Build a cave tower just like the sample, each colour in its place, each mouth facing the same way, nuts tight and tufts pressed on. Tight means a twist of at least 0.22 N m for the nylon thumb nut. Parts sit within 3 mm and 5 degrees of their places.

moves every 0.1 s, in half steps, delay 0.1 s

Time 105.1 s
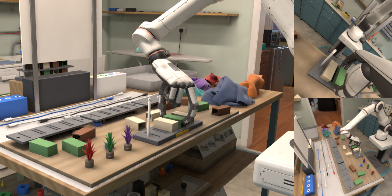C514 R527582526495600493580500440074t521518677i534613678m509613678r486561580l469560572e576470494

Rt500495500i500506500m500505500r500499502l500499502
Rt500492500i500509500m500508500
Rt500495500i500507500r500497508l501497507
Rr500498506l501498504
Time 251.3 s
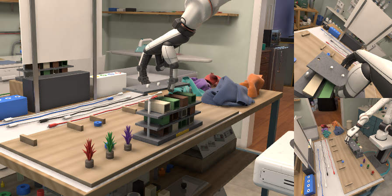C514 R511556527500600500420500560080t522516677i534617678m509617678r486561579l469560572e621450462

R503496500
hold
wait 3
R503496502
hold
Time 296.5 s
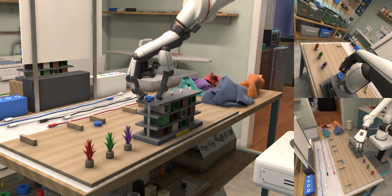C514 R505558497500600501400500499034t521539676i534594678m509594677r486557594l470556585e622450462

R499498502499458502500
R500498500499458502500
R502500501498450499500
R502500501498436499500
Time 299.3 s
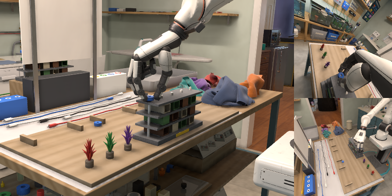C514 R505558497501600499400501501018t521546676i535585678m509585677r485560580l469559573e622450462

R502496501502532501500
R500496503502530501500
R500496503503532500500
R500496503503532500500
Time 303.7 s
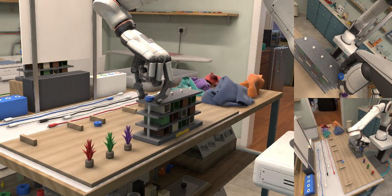C514 R505558497499600499598501480034t521538676i533594678m509594678r486557594l470556584e569468475

R504498501504398498500
R503498502503400500500
R502496501503398500500
R502496501503396500500
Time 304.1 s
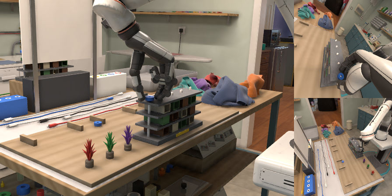C514 R505558497500600499583501555035t521538676i533594678m509594678r486557594l470556585e578462466

R503496500504400501500
R503496500504400501500
R503496500502400501500
R503496500502398501500
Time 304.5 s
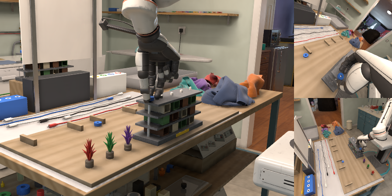C514 R505558497501600499521500598035t521538676i533594678m509594678r486557594l470556585e597453463

R503496502500398503500
R504496501500400503500
R504494501500406503500
R503496500501420506500
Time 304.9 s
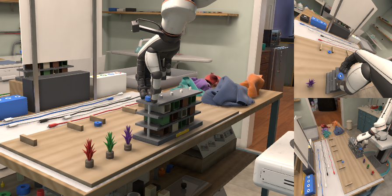C514 R505558497502600500447501585035t521538676i533594678m509594678r486557594l470556585e618450463

R502496501499444504500
R502496501500456503500
R502496501500460503500
R503498502498462503500
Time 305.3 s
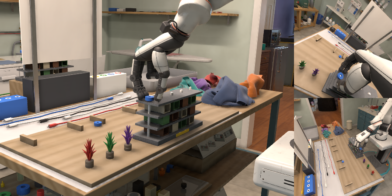C514 R505558497501600501419501559035t521538676i533594678m509594678r486557594l470556585e625450462

R503498502498464503500
R500498503499466502500
R500498503499468502500
R500498503499470502500
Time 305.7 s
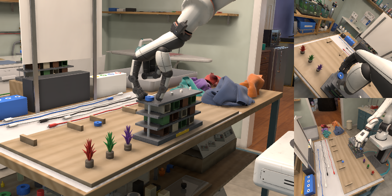C514 R505558497501600500406501535035t521538676i533594678m509594678r486557594l470556585e626450461

R502498501499470502500
R502498501499468502500
R502498501499468502500
R502498501497464500500
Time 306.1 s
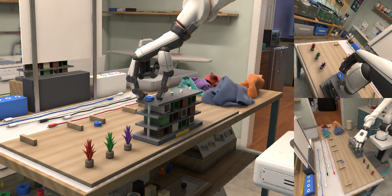C514 R505558497500600501401500511035t521538676i533594678m509594678r486557594l470556585e624450461

R502500501497460500500
R499498502499458502500
R500498500499460502500
R502498501497456500500
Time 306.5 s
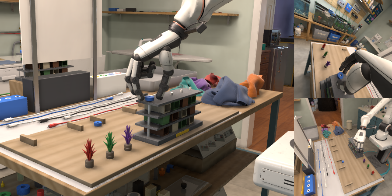C514 R504558497500600501402500479035t521538676i533594678m509594678r486557594l470556585e618450464

R503500500498442499500
R502502501498430499500
R502502501497418498500
R502502501498408496500
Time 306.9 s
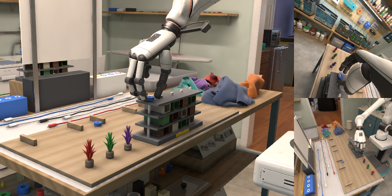C514 R504558497499600501426500433035t521538676i533594678m509594678r486557594l470556585e606452472

R502502501498414496500t501505501i500493500m500494500
R503500500498428496500t501510501i500488500m500488500
R503500500498454496500t501512500i500487500m500488500
Rt500506499i500499499m500498499
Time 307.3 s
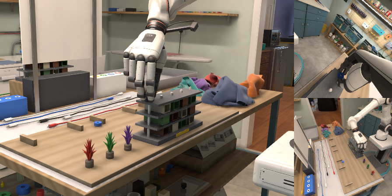C514 R504558497498600500471500404019t522545678i534586679m509585679r486557594l470556585e592457480

Rt500505498i499496498m499498498
R504502501500500497500t500512496i499492497m499495497r500501497l501500497
Rt501518495i498488497m499491497r500500496l501501496
Rt502519494i498488496m500491496r500500496
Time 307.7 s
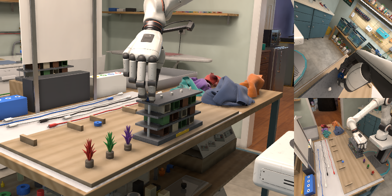C514 R504558497500600500472500404017t521547677i534586678m509585678r486557591l470556582e591457481

R504498501500508500500r500500496l501501496
R502500501500524500500r500500496
R502500501500548500500r500501496l500501497
R503498502499578502500r500501496l500501497
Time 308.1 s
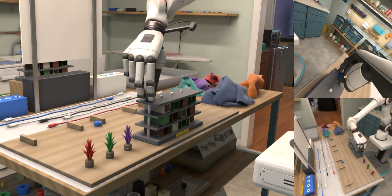C514 R504558497501600500454500411017t522547676i534585678m509584677r486557586l470557578e595456479

R503498502500592503500
R504498501502590504500m499492497r500501496l500501497
R502498501502580504500
R502496501502566504500r499501497l500501497
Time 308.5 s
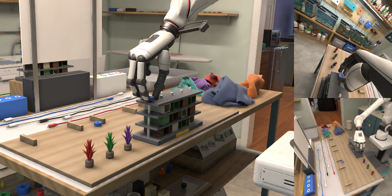C514 R504558497501600499409500458017t522547676i534586678m508584677r486559582l469559574e612451468

R502496501503554502500
R502498501502548501500t501518494r499502499
R503498502502548501500
R502498501502542501500
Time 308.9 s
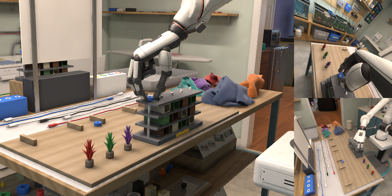C514 R505558497501600499400501497016t522547676i534586678m508584677r485560580l469559572e621450463

R500496503502534501500
R500496503503532500500
R500498503503532500500
R502498504502532501500
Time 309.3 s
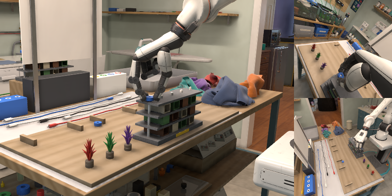C514 R505558497500600499403501523017t522547676i534586678m508584677r485560580l469559572e625450461

R502496504502532501500
R502498504501530498500
R500498503501532498500
R502498504501534498500t499519495i497488497m500494498r500501499
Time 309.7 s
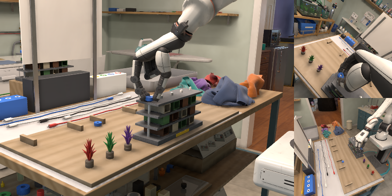C514 R505558497500600499411500546017t522547676i534585678m508583677r485560580l469559572e626450461

R502498504503534500500
R502498504503534500500
R502498504500536500500
R502498504500544500500
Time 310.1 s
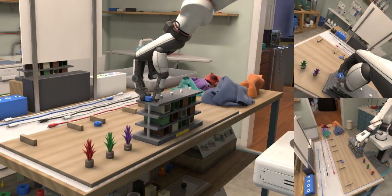C514 R504558497499600499426500567017t520546677i534585679m508584678r486561579l469559572e625450462

R504498505501560498500
R505500504500574497500
R505500504500586497500
R505500504500594497500t502520494i498489496
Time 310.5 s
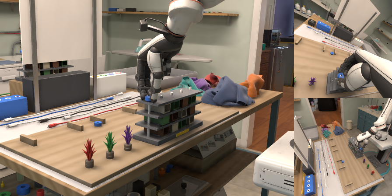C514 R504558497498600499471500596017t520546677i534585679m508584678r486561579l469559572e614450463

R505500504501600496500
R505502504499602494500
R506502502498602496500
R506502502498604496500
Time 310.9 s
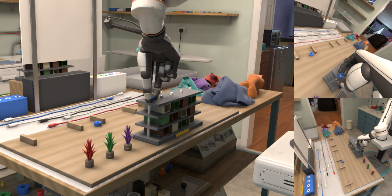C514 R504558497498600500545501589017t520546677i534584678m508583678r486561579l469559572e591455463

R506502502498602496500
R507502500497602498500
R507502500497604498500
R507502500495602496500t504520494
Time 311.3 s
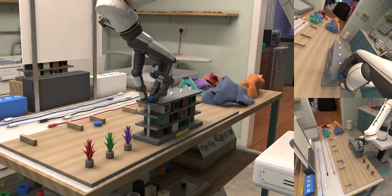C514 R504558497499600502595501532017t519545677i534584678m508583677r486561579l469559572e574464468

R506502499496602499500
R506502499496602499500
R506502499494602501500
R504502501494600501500t505520494i498491497m500495498
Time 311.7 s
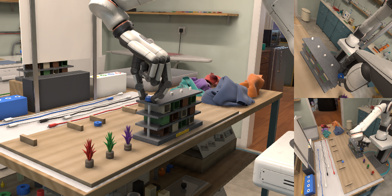C514 R504558497500600502590501456017t519545677i534583678m508583677r486561579l469559572e569469478

R504500501496586502500t502509498i499496499m500497499
R504500501496566502500t500499500i500501500m500499500
R504500501496544502500m500501500
R504500501496518502500t501498500i500501500m500501500
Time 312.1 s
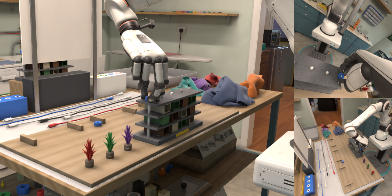C514 R504558497501600501556500417020t518544677i534585678m508585678r486561579l469559572e573467483

Rt501498500i500502500m500502500
Rt501497500i500503500m500503500
Rt502493500i500509500m500509500r500499502l500499502
Rt503493500r500497509l501497508
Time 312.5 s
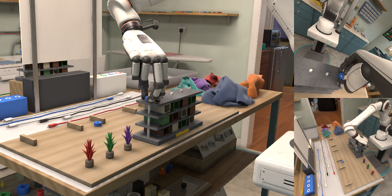C514 R505558497500600500555500416028t519540677i534589678m508590678r486560580l469559572e573467483

Rt503495500i500505500m500505500r500498506l501498506
Rt503498500r500499503l501497505
R503492500t502495499i500504500m501503500r500500503l501498504
R500474500500496500500t501494499i500505500m501505500
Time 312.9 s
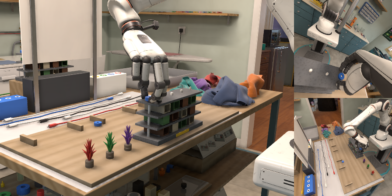C514 R505558497500600500555500416040t523534677i534595678m509595678r486558587l470555580e573467483

R498466503500490500500t499498500m500504500r500500503
R494476505500480500500t499502501r500500503l500500502
R491488508500472500500r500500503
R487494511500466500500t499502500r500500503l500501502
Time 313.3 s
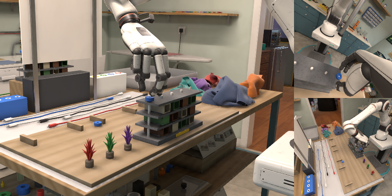C514 R503553498500600500566500425045t522533677i534599678m509599678r486558592l469555583e571469483

R486496512501462498500r500499502
R487500511501462498500
R487500511503464500500
R486498512503462500500
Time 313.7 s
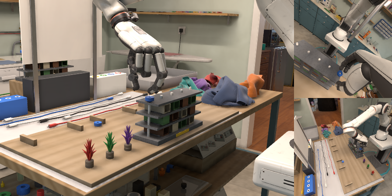C514 R499552501500600500585500447044t521534677i534599678m509599678r486557594l469555585e565473482

R484500511501462498500
R486500512501462498500
R486500512502462501500
R486500512502462501500
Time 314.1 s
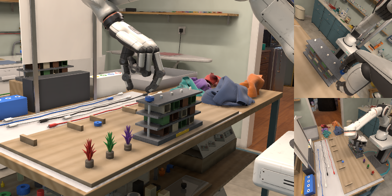C514 R495552503500600499597500474044t521534677i534599678m509599678r486557594l469555585e561476480

R486502512501462498500
R486504512503462500500
R486506512502462501500
R487508511502464501500
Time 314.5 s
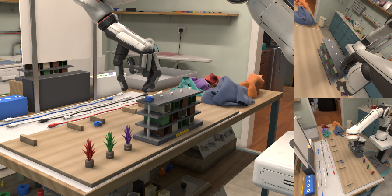C514 R492553506500600499600500503044t521534677i534599678m509599678r486557594l469555585e559478477

R486510512502462501500
R486510512502462501500
R486510512502462501500
R486510512502464501500
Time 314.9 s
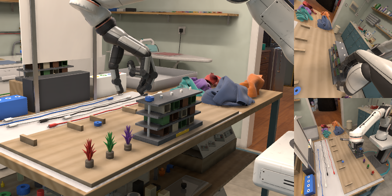C514 R488556509500600499595500533044t521534677i534599678m509599678r486557594l469555585e559477474

R486512512502464501500
R486512512502462501500
R486512512502462501500
R486510512502462501500
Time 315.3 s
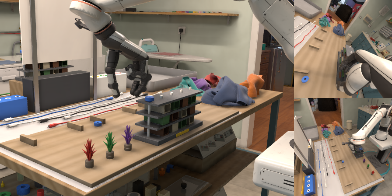C514 R484560511501600500581500558044t521534677i534599678m509599678r486557594l469555585e560475472

R490508510500468503500
R496502505500484503500
hold
hold
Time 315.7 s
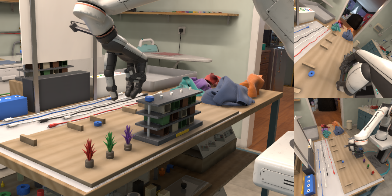C514 R483561513500600500572500570044t521534677i534599678m509599678r486557594l469555585e562474471

R503498500
R500502503502494501500
R494506508502480501500
R489510512500468500500
R486512512500462500500
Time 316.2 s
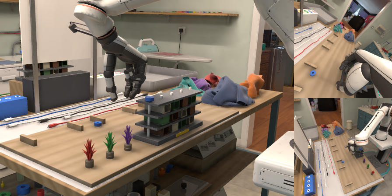C514 R481562514500600500564500577044t521534677i534599678m509599678r486557594l469555585e563472471

R486514512500462500500
R486512512502462501500
R488510513500462503500
R488510513500462503500
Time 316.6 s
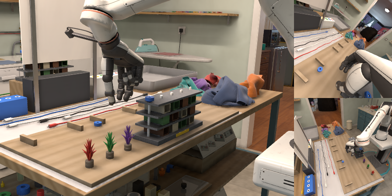C514 R477566516501600500539500592044t521534677i534599678m509599678r486557594l469555585e567469470

R488512513500462503500
R486512512502462501500
R485510514502462501500
R486510512500462503500
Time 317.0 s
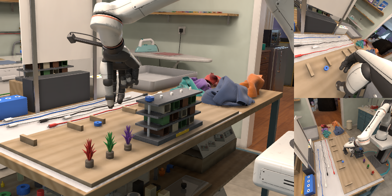C514 R474569519501600500510500599044t521534677i534599678m509599678r486557594l469555585e570467471

R488514513500462503500
R489512514500464503500
R487512515500464503500
R487512515500462503500
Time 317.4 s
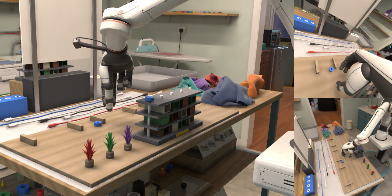C514 R470572522501600500482500598044t521534677i534599678m509599678r486557594l469555585e573465472

R488512513500462503500
R488510513500462503500
R487510515502462501500
R487512515500462503500
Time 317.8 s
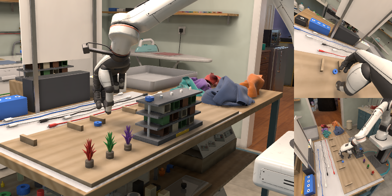C514 R466576524501600500454500589044t521534677i534599678m509599678r486557594l469555585e575464475

R488514513499462502500
R488514513499462502500
R487514515500462503500
R487514515500462503500
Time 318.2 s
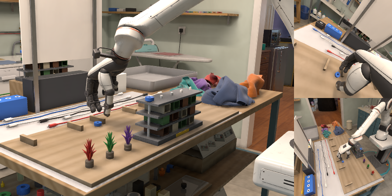C514 R463579527501600500430501571044t521534677i534599678m509599678r486557594l469555585e575465479

R489514514499466502500
R491512513499470502500
R493508510499478502500
R498502506
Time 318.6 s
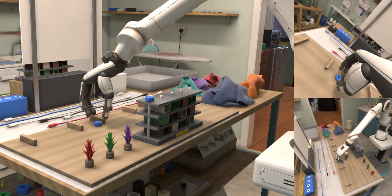C514 R460583529501600500414501551044t521534677i534599678m509599678r486557594l469555585e573467483

R502498504499498504500
hold
hold
R504518501
